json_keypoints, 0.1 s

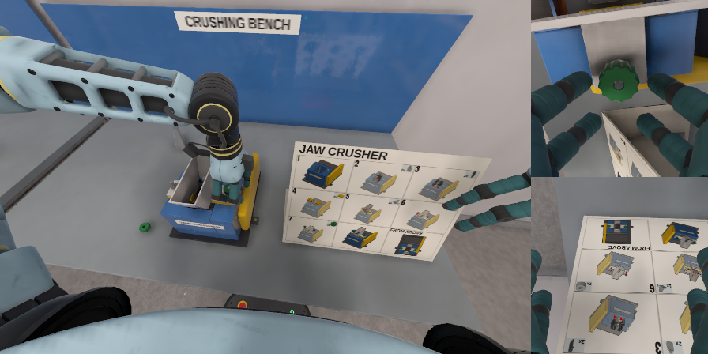R 284 -369 271, 0 0 -100, 0 100 0, 112, tips 19 -66 131, 19 66 131, -19 66 131, -19 -66 131. L 356 97 182, 0 0 -100, 99 -17 0, 41, tips 18 28 131, 19 -28 131, -19 -22 130, -19 22 130. Camera 126 5 543, 60 5 -79, 9 -100 0
{"right": {"points": [283.8, -369.1, 390.8, 283.6, -434.9, 270.8, 283.5, -303.2, 270.9], "thumb": [18.6, -65.9, 131.1], "index": [18.6, 65.7, 131.2], "middle": [-18.6, 65.7, 131.2], "ring": [-18.6, -65.7, 131.2]}, "left": {"points": [355.8, 97.8, 302.4, 385.9, 92.3, 182.5, 326.3, 102.7, 182.3], "thumb": [18.3, 28.3, 130.9], "index": [18.6, -28.4, 130.9], "middle": [-18.6, -22.5, 129.6], "ring": [-18.6, 22.3, 129.6]}}

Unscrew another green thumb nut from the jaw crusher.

{"right": {"points": [284.0, -369.3, 390.5, 283.8, -435.1, 270.5, 283.7, -303.4, 270.6], "thumb": [18.6, -65.8, 131.2]}, "left": {"points": [348.7, 100.2, 301.0, 374.0, 83.3, 181.1, 323.5, 116.6, 181.0], "thumb": [18.3, 28.1, 130.8], "index": [18.6, -28.3, 130.7], "middle": [-18.6, -27.3, 130.7], "ring": [-18.6, 27.2, 130.7]}}
